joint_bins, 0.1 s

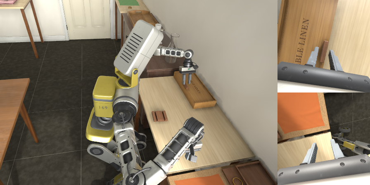R joints 99 78 -73 122 106 -111 -58, 323 -329 171, 0 0 -100, -97 -25 0, 40. L joints 83 70 -75 91 104 -86 -53, 463 346 87, 9 -33 -94, -96 -27 0, 31. Torso joints 280. Base. Camera 101 -802 936, 1 76 -65, 100 4 6

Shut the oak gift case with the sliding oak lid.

128 128 128 128 128 128 128 93 131 135 131 141 131 125 136 98 128 128 128 128
